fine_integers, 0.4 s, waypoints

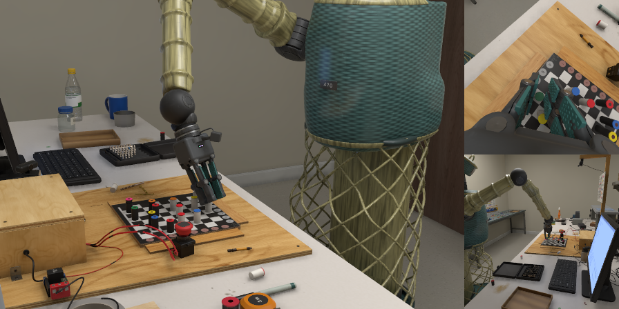R 776 43 57, 0 49 -87, 100 0 0, 21. Camera 1755 967 562, -72 -63 -29, -66 75 1
77602,4336,5690,-19319,-19310,-5113,2089

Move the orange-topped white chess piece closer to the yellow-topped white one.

77667,4322,6082,-19332,-19320,-5127,3111
